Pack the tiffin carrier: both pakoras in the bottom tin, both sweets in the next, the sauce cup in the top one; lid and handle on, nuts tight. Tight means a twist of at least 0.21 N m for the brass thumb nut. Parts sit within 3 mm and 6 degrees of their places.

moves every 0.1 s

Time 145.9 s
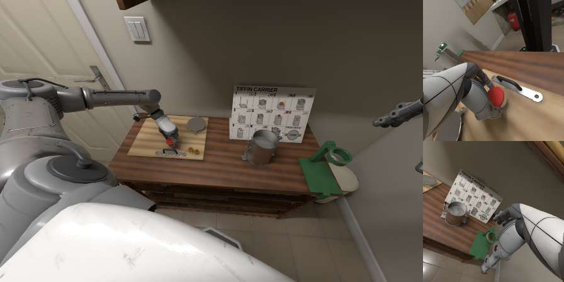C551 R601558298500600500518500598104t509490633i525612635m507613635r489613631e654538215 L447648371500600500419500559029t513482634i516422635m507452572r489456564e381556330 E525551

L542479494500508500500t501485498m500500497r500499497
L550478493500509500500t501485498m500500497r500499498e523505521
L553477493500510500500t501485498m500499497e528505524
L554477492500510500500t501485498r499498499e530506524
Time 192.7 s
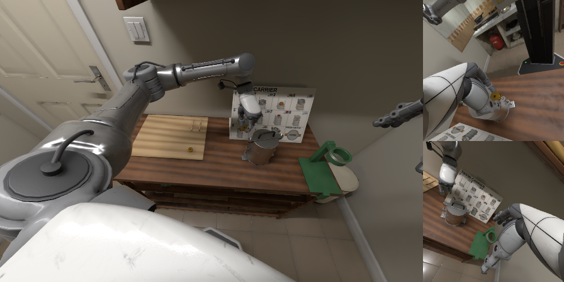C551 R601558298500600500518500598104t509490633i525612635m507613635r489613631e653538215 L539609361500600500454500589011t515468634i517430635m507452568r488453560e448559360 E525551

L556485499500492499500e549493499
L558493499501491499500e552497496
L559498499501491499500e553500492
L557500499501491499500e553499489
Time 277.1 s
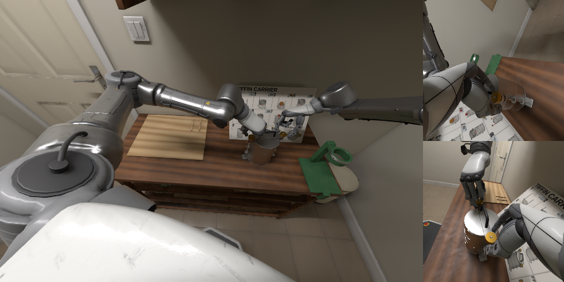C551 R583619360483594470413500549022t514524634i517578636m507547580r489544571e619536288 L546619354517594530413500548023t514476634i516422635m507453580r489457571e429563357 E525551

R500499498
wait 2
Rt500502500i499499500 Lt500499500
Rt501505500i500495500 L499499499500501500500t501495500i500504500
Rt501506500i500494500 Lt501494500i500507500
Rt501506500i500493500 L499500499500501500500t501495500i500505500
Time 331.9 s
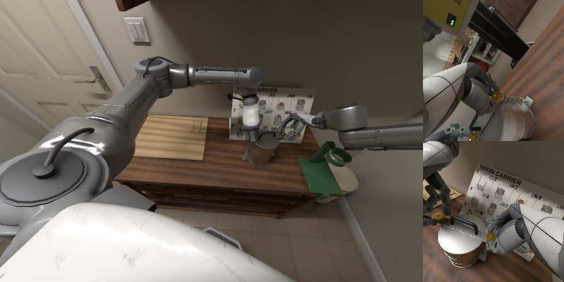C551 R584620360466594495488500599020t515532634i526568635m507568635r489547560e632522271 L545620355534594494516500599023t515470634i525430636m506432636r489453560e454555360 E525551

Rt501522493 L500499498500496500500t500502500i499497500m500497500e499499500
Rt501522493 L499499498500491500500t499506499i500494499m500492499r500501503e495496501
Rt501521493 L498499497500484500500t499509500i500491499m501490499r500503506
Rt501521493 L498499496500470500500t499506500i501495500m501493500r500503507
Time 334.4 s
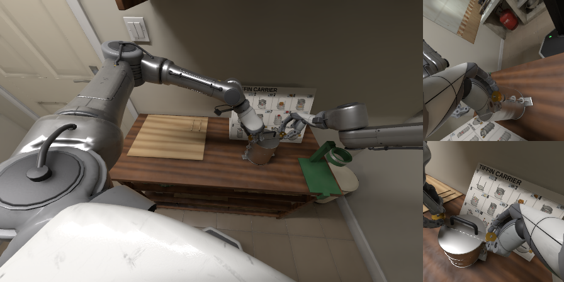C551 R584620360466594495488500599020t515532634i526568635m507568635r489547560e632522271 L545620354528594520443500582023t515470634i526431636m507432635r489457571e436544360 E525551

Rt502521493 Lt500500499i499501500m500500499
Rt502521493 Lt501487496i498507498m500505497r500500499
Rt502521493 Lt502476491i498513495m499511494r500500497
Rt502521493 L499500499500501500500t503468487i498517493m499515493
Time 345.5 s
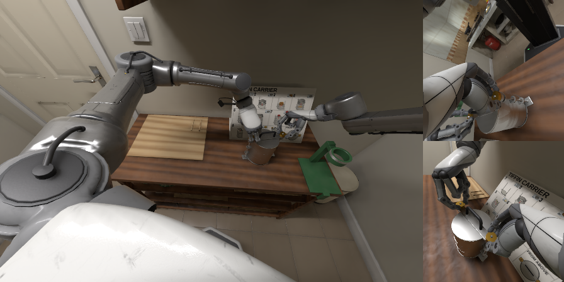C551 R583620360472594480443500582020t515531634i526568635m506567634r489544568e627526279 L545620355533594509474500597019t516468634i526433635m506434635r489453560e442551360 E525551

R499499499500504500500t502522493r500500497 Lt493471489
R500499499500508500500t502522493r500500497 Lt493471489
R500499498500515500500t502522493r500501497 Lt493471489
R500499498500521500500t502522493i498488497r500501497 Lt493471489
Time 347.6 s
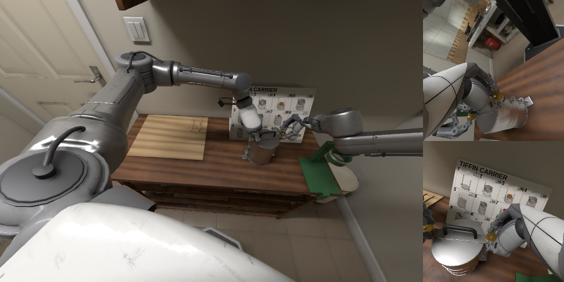C551 R583620360466594505515500599020t515531634i526567635m507568635r488546560e634523269 L545620355533594509474500597019t516468634i526433635m506434635r489453560e442551360 E525551

Lt492471488
Ri499501500 Lt492471488
R499499499500499500500t500500499m500501500 Lt491471489
R499499500500496500500t500497500i500503500m500504500 Lt491471489
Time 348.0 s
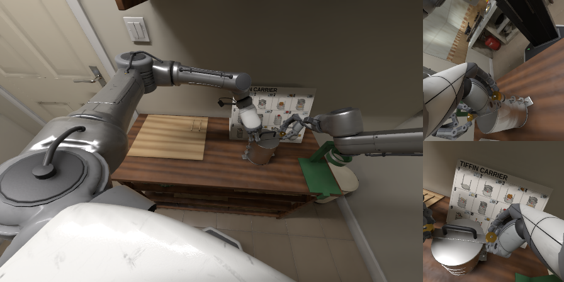C551 R584620360466594505514500599024t515530634i526569635m507569635r488546560e634523269 L545620355533594509475500597019t516468634i526433635m506434635r489453560e442551360 E525551

R500499500500490500500t499493500i500508500m500509500r500498504 Lt491471489
R500499501500482500500t499492500i500509500r500499506 Lt491471488
R499499502500468500500t499496500i500506500r500500507 Lt491471489
R498499503500456500500r501499506 Lt491471488
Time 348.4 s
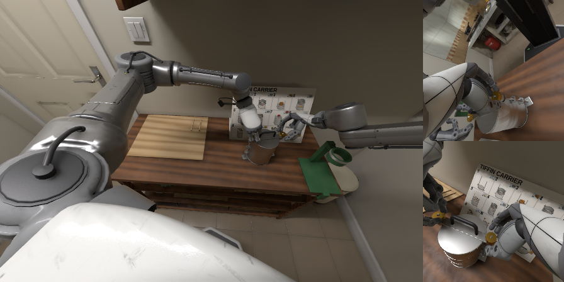C551 R583620360467594492478500598040t514522634i526578635m507578635r488545566e632523272 L545620355533594509474500597019t516468634i526433635m506434635r489453560e442551361 E525551

R498498503500451500500r501499505 Lt491471488
R498498501500457501500r501498504e481523528 Lt491471488
R499498499 Lt491471489
R500499498499497500500 Lt491471489
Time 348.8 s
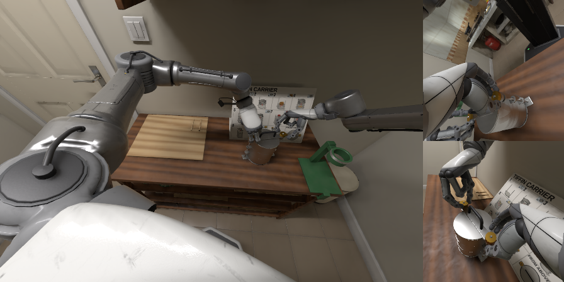C551 R583620360474594478437500577039t514523634i526578635m507578635r490543571e625527280 L545620354533594509475500597019t516468633i526433635m506434635r489453560e442551360 E525551

R500498498500506500500 Lt491471489
R500499498500507500500 Lt491471489
Lt491471489
Lt491471489
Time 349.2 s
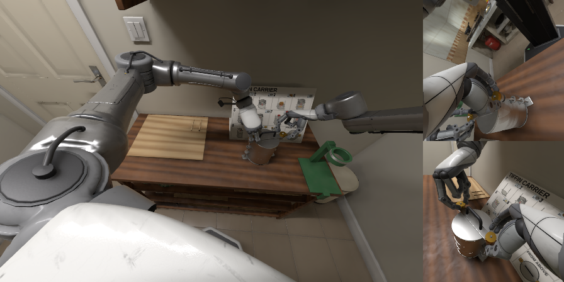C551 R584620360472594480442500582039t514523634i526578635m507578635r490543571e627526279 L545620355533594509475500597019t516468633i526433635m506434635r489453560e442551360 E525551

R499499499 Lt491471489
Lt491471489
Lt491471489
Lt491471489
Lt491471489
Lt491471489
Rt500501500i500497500m500498500 Lt491471489
R498499498500501500500t501505500i500494500m500494500 Lt491471489
Rt501508501i500491500m500491500 Lt491471489
Rt502510501i500490500m500489500 Lt491471489
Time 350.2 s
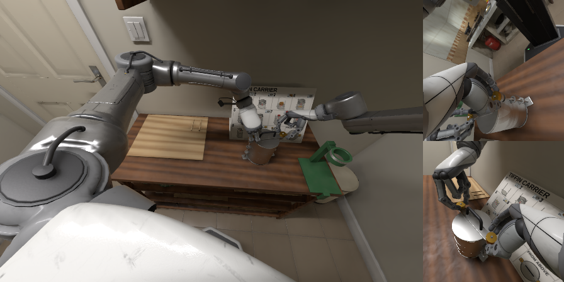C551 R583620360472594480443500582033t514526634i526574635m507575635r490543571e627526279 L545620355533594509475500597019t516468633i526433635m506434635r489453560e442551360 E525551

Rt502510500i500489500m500489500 Lt491471489
Rt500499500i500494500m499500500 Lt491471489
Rt500505498i499498499m499498498r500500499 Lt491471489
Rt501507498r500501497 Lt491471489
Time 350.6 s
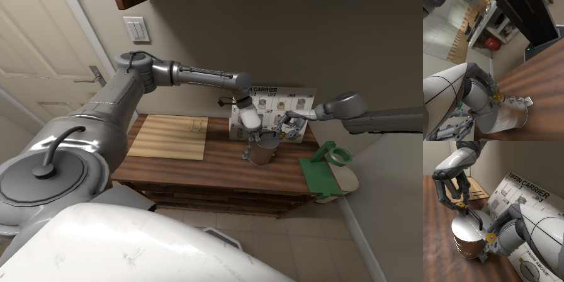C551 R583620360472594480443500582023t515529635i526567636m506569636r490543571e627526279 L545620355533594509475500597019t516468633i526433635m506434635r489453560e442551360 E525551

Rr500500497 Lt491471489m500515493
Rt500504499 Lt491471489
Rt500501500i500499500m500499500r500499501 Lt491471489
Rt500499500m500501500r500500502 Lt491471489m500514493
R499499499500499500500t500498500i501500500r500500502 Lt491471489
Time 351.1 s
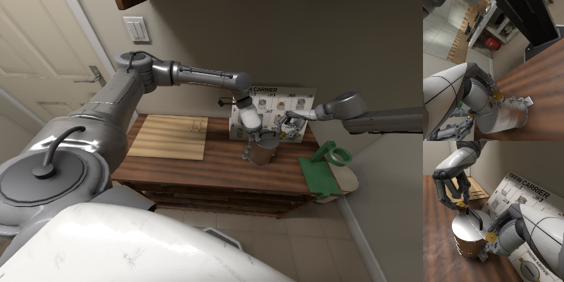C551 R583620360472594480443500582024t515529635i526568636m506570635r490543570e627526279 L545620355533594509475500597019t516468633i526433635m506434635r489453560e442551360 E525551

Ri500501500m500501500 Lt491471489
R499499499500499500500t500498500m500501500 Lt491471489
R500499498500497500500t499497500i500504500m500504500 Lt491471489
R499499498500493500500t499494500i500508500m500507500 Lt491471489
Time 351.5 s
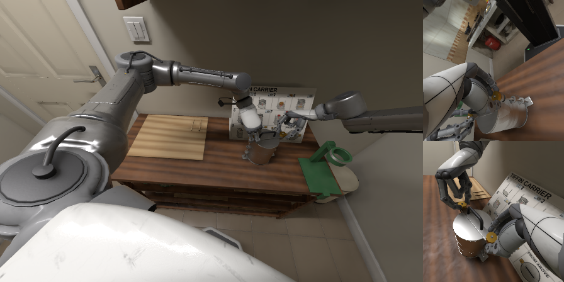C551 R583620360472594479441500581028t515527634i526570636m506571635r490543570e626527279 L545620355533594509474500597019t516468633i526433635m506434635r489453560e442551360 E525551

R499500499501492500500i500509500m500507500r500500501e496510507 Lt491471489
R499500499500497500500t500498500e500511503 L499499499t491471489
R500499499500503500500e503508499 Lt491471489
R500498498500506500500i499500500e504503496 Lt491471489
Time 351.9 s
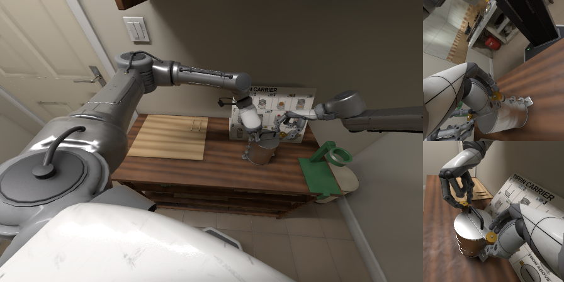C551 R583620360473594479438500579039t514523634i526579636m506578635r490543571e627529279 L545620354533594509474500597019t516468633i526433635m507434635r489453560e442551360 E525551

R500499498500507500500 Lt491471489
R500499499500505500500 Lt491471489
Lt491471489
Lt491471489
Lt491471489
Lt491471489
Lt491471489
Lt491471489
Lt491471489
Rt501503500i500496500m500498500 Lt491471489
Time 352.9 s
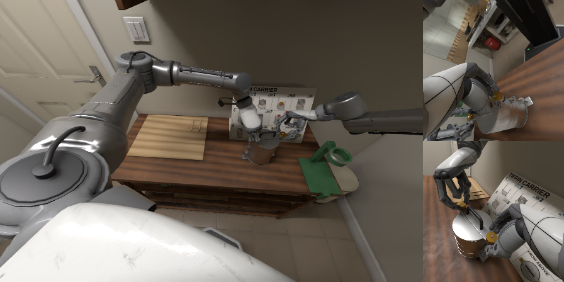C551 R583620360472594480443500582039t514523634i525578636m506578635r490543571e628528278 L545620355533594509474500597019t516468633i526433635m507434635r489453560e442551360 E525551

Rt501507500i500492499m500495500 Lt491471489
R499499500501500499500t502509500i500490499m500491500 Lt491471489
Rt502511500i500489500m500490500 Lt491471489
Rt502510500m500489500 Lt491471489
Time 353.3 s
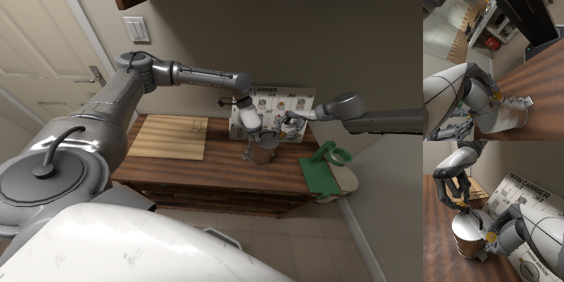C551 R583620360472594481442500582025t515530635i525570635m506571635r490543571e628528278 L545620355533594509474500597019t516468633i526433635m507434635r489453560e442551360 E525551

Rt500499500i500501500m500495500 Lt491471489
R499499499500501500500t501510497i499495498m500497498r500501499 Lt491471489
Rt502523492i498489496m500492495r500500497 Lt491471489
Rt503526491i498488496m500491495 Lt491471489
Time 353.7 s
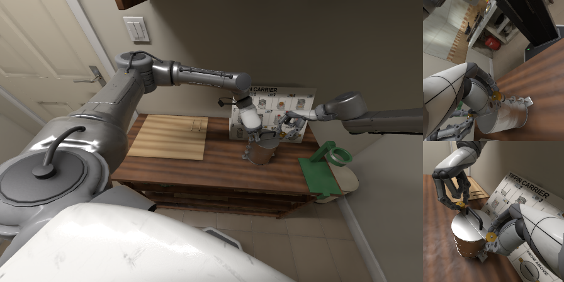C551 R583620360472594481443500582021t515531635i525568636m506568635r490544570e628528278 L545620355533594509474500597019t516468633i526433635m507434635r489453560e442551360 E525551

Rt503525492i498488496r500500497 Lt491471489
R499498499500502500500t503526491i498486495m500489495r500500497 Lt491471489
R499498499500504500500t503526491r500500497 Lt491471489
R499498498500507500500t503528490i498485495m499488495r500500497 Lt491471489
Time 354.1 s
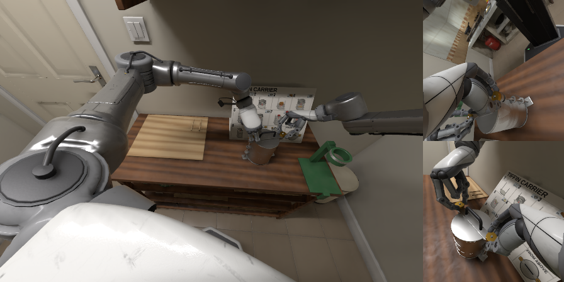C551 R583620360472594482446500584019t515532635i526567636m507567635r490543566e629528277 L545620355533594509474500597019t516468633i526433635m507434635r489453560e442551360 E525551

R500498498500512500500t503531488i498484494m499487494r500500497 Lt491471489
R500498498500516500500t504533487i497483494m499486494r500501497 Lt491471489
R500498498500513500500t504533487m499485494r500501497 Lt491471489
R499499499500494500500t504533487 Lt491471489
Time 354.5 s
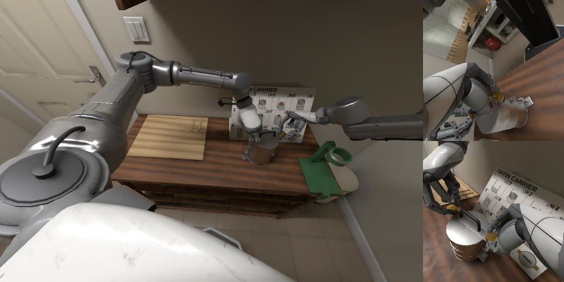C551 R583620360469594487462500592018t516533634i527567636m506567635r490544562e631525274 L545620355533594509474500597019t516468633i526433635m507434635r489453560e442551360 E525551

Rt504533487r499501498 Lt491471489
R499499500t504533486i497482493 Lt491471489
Rt504533487r500502499 Lt491471489
Rt504533487 Lt491471489
Rt502519494i497490497m501492497 Lt495484495i498510497m500508496
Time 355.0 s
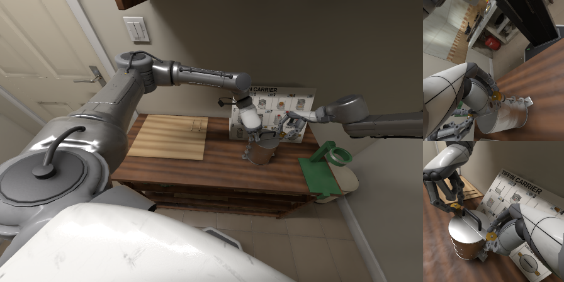C551 R583620360470594484454500589019t515532634i527567636m506567635r489546560e630526275 L545620355533594509474500597020t515469634i526433635m507434635r489453560e442551360 E525551

Rt500502500i499499500m500499500r500499500 Lt499498500i500501500m500501500
Rt500499500i499501500m500501500 Lt500501500i500499500m500499500
Ri500501500
Rt500500499m500501499 Lt500500499i500499500m500499500
Ri500501500m500501500 Li500499500
Rt499497500i500504500m499504500 Lt499504500i500496500m500496500
Rt499493500i500509499m500509500r500499505 Lt499508500i499490499m500489499r500502505
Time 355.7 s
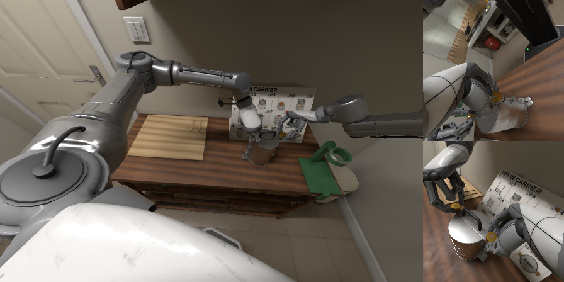C551 R583620360470594484454500589024t515529634i526570636m505570635r489545560e630527275 L545620355533594509475500597025t515472633i526430635m506431636r489453560e442551360 E525551

Rt499492500i499509499m501510500r500499506 Lt499507501i499491500
Rt499495500i499506500m502506500r500499506 Lt499503500i500495500m500494500r500501506
Rt500499500i499502500r500499506 Lr500501506
Rr500499505 Lt500499500r500501505
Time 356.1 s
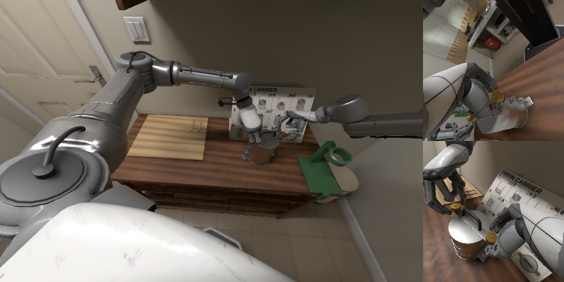C551 R583620360470594484454500589040t514522634i526579635m507579635r489544568e630527275 L545620355533594509475500597040t514478634i526422635m507421635r489455567e442551360 E525551

Lr500501504
hold
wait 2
Rt501504500i500498500m500497500 Lt500498500i500502500m500503500
Rt501507500i500494500m500494500 Lt501494500i500506500m500506500
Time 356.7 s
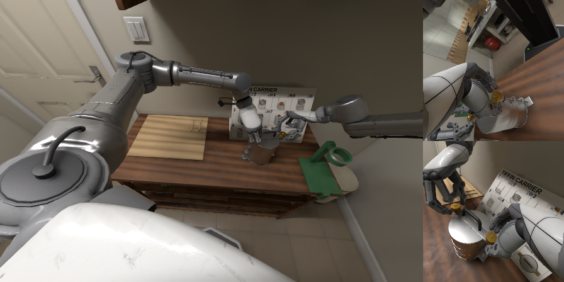C551 R583620360470594484454500589036t514525634i525577635m507577635r489543571e630527275 L545620355533594509475500597037t514476634i526423635m507423635r489456571e442551360 E525551

Rt502510500i500491500m500491500 Lt501491500i500509500m500509500
Rt501505500i500489500m500490500 L500500499t502490500i500511500m500511500
Rt501504500i500496500m500495500 Lt502490500i500511500m500511500
Rt500499500i500498500m500499500 Lt500499500i499499500m500500499
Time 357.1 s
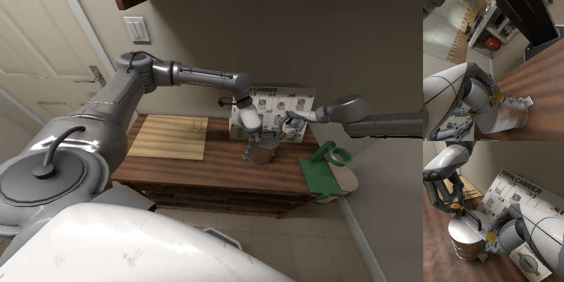C551 R583620360470594484454500589023t515530635i526569636m507569636r489543571e630527275 L545620355533594509475500597021t515470635i527433636m507433636r489456571e442551360 E525551

Rt501512497i499496499m500496498r500500499 Lt501487496i498504498m500503497r500500498
Rt502524492i499490497m499490496r500500497 L500500499t502475490i497509495m500508494r500500497
Rt503531488i498486495m499486494 Lt503470488i498514495m499512494r500500497
Rt503529489r500500497 Lt503472489r500500497
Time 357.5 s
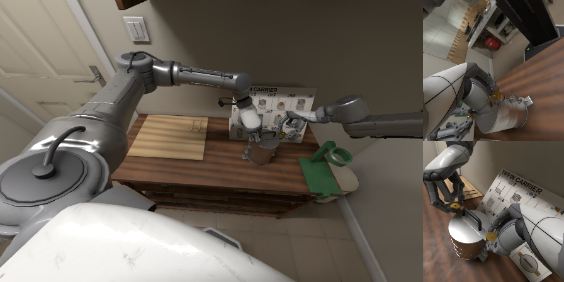C551 R583620360470594484454500589019t516533634i526568635m506568635r489543568e630526275 L545620355533594509475500597019t516467633i526432635m506432634r489456568e442551360 E525551

Rt503528489i498486495r500500497 L500498498500501500500t503471489i498516495m499514495r500500497
Rt503528490r500500497 L500498498500502500500t503471489r500500497
Rt502527490i498487496r500500497 L500498499500504500500t503471489r500500497
Rt502525491m500488495r500501497 L499499499500507500500t503470488r500499497
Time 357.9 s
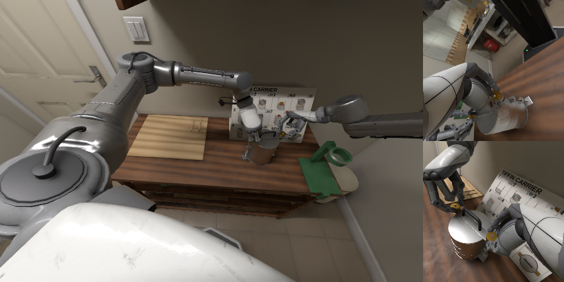C551 R583620360470594484454500589019t516533634i526568635m506568635r489543564e630527275 L545620355533594507479500598019t516467634i526432635m506433635r489456564e443552360 E525551

Rt502524492i497488496m500489496r500501497 L499499499500514500500t502470488r500499497
Rt502523492i498489496m500490496 L500499500500520500500t502471488r500499497
Rt502522492r500501498 L500499500500523500500t502471489r500499498
Rt501521493i498490497 L500499500500523500500t502471489e529502500
